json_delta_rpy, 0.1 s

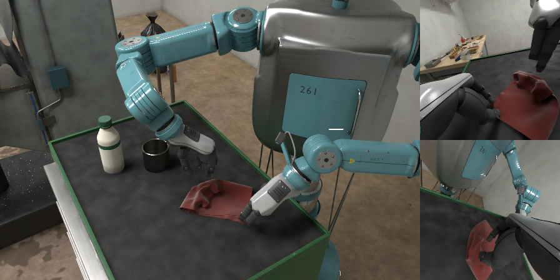R 408 -278 78, 0 0 -100, -14 99 0, 15, tips 15 26 124, 15 68 125, 6 44 74. L 459 -149 21, -22 -41 -88, -90 43 2, 7, tips 15 -31 124, 16 -63 125, 6 -44 75. Camera 1059 -100 687, -78 -18 -61, -23 97 0

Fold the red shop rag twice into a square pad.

{}
